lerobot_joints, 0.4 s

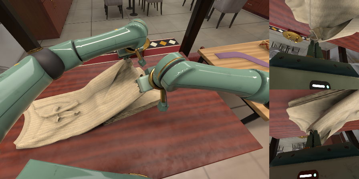R joints 81 24 -81 122 78 -101 95, 452 10 200, 49 30 -82, -53 85 0, 3. L joints 84 16 -76 81 83 -123 132, 624 123 201, 48 31 -82, -53 85 0, 4. Torso joints 327. Base. Head 8 52. Camera 145 10 556, 61 9 -79, 14 -99 0
{"right_j1.pos": 81.4, "right_j2.pos": 23.5, "right_j3.pos": -81.3, "right_j4.pos": 122.1, "right_j5.pos": 78.4, "right_j6.pos": -100.9, "right_j7.pos": 94.8, "right_grip.pos": 3, "left_j1.pos": 83.9, "left_j2.pos": 16.0, "left_j3.pos": -76.3, "left_j4.pos": 81.3, "left_j5.pos": 82.9, "left_j6.pos": -123.1, "left_j7.pos": 132.4, "left_grip.pos": 4, "t1.pos": 327.0, "forward.pos": 0.0, "left.pos": 0.0, "turn_left.pos": 0.0, "pan.pos": 7.9, "tilt.pos": 52.0}

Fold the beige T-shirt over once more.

{"right_j1.pos": 76.6, "right_j2.pos": 26.8, "right_j3.pos": -81.5, "right_j4.pos": 119.2, "right_j5.pos": 71.8, "right_j6.pos": -94.4, "right_j7.pos": 87.1, "right_grip.pos": 0, "left_j1.pos": 81.6, "left_j2.pos": 11.0, "left_j3.pos": -77.3, "left_j4.pos": 72.1, "left_j5.pos": 75.0, "left_j6.pos": -114.8, "left_j7.pos": 126.5, "left_grip.pos": 2, "t1.pos": 327.0, "forward.pos": 0.0, "left.pos": 0.1, "turn_left.pos": 0.0, "pan.pos": 7.8, "tilt.pos": 52.0}
